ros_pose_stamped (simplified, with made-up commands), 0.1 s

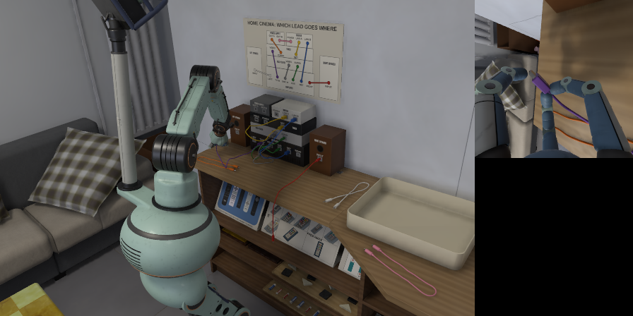R 535 442 48, 30 57 -77, -37 -67 -64, 34, tips 0 -54 145, 8 -4 132, -6 -9 129. Base. Camera -691 -986 923, 62 64 -45, 69 -72 -7
pose: {position: {x: 0.5352, y: 0.4420, z: 0.0477}, orientation: {x: -0.910, y: 0.235, z: -0.081, w: 0.332}}
gripper: {position: 0.0337}
thumb: {thumb_x: 0.0000, thumb_y: -0.0544, thumb_z: 0.1449}
index: {index_x: 0.0083, index_y: -0.0040, index_z: 0.1317}
middle: {middle_x: -0.0060, middle_y: -0.0092, middle_z: 0.1295}
base: {forward: 0.0000, left: 0.0000, turn_left: 0.000}

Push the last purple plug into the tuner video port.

pose: {position: {x: 0.5335, y: 0.4395, z: 0.0467}, orientation: {x: -0.913, y: 0.225, z: -0.059, w: 0.336}}
gripper: {position: 0.0442}
thumb: {thumb_x: 0.0000, thumb_y: -0.0543, thumb_z: 0.1449}
index: {index_x: -0.0158, index_y: -0.0092, index_z: 0.1106}
middle: {middle_x: 0.0179, middle_y: -0.0070, middle_z: 0.1127}
